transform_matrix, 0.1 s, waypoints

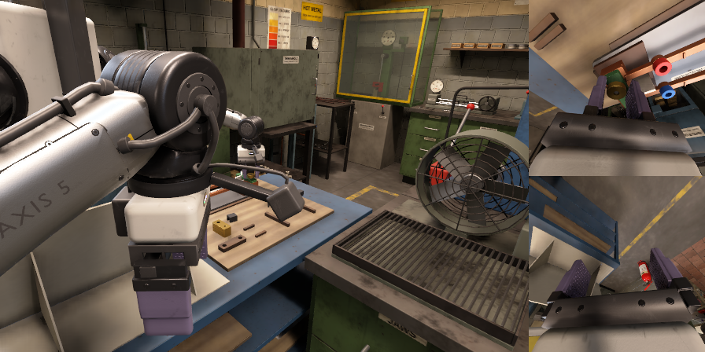R 347 -357 299, 0 0 -100, 0 -100 0, 94. L 424 477 86, 0 1 -100, -100 -6 0, 33. Base. Camera 411 -615 510, 5 93 -37, 100 -5 3
right matrix: 1.000 0.001 0.001 0.347 0.001 -1.000 -0.002 -0.357 0.001 0.002 -1.000 0.299; gripper: 0.094
left matrix: 0.056 -0.998 0.001 0.424 -0.998 -0.056 0.005 0.477 -0.005 -0.001 -1.000 0.086; gripper: 0.033
base: 0.000 0.000 0.000

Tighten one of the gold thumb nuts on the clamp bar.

right matrix: 1.000 0.001 0.001 0.347 0.001 -1.000 -0.001 -0.357 0.001 0.001 -1.000 0.299
left matrix: 0.311 -0.950 -0.002 0.424 -0.950 -0.311 0.003 0.476 -0.004 0.001 -1.000 0.086
